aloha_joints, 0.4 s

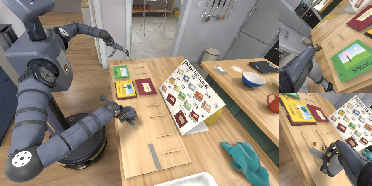R joints 30 83 -41 125 72 -49 11, 440 -303 60, -1 0 -100, 86 51 -1, 10, tips 18 29 107, 18 64 108, 7 45 65, -10 42 57, -21 41 52. L joints 40 78 -42 129 54 -70 51, 466 319 104, 1 0 -100, -100 -1 -1, 96, tips 15 35 107, 21 -129 108, 5 -130 109, -13 -130 105, -30 -124 84. Torso joints 627. Base. Camera 369 -740 725, 21 68 -71, 97 -22 7
[0.706, 1.360, -0.740, 2.255, 0.935, -1.218, 0.894, 1.00, 0.015, 0.035, 0.107, 0.021, -0.129, 0.108, 0.005, -0.130, 0.109, -0.013, -0.130, 0.105, -0.030, -0.124, 0.084, 0.520, 1.441, -0.709, 2.176, 1.263, -0.858, 0.198, 0.10, 0.018, 0.029, 0.107, 0.018, 0.064, 0.108, 0.007, 0.045, 0.065, -0.010, 0.042, 0.057, -0.021, 0.041, 0.052, 0.627, 0.000, 0.000, 0.000]

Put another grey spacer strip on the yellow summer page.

[0.706, 1.361, -0.740, 2.253, 0.935, -1.216, 0.893, 1.00, 0.015, 0.036, 0.107, 0.021, -0.128, 0.108, 0.005, -0.130, 0.109, -0.013, -0.130, 0.106, -0.030, -0.124, 0.084, 0.724, 1.047, -0.811, 2.117, 1.294, -1.118, -0.070, 0.00, 0.018, 0.032, 0.106, 0.018, 0.059, 0.106, 0.007, 0.045, 0.065, -0.010, 0.041, 0.058, -0.021, 0.041, 0.052, 0.627, 0.000, 0.000, 0.000]
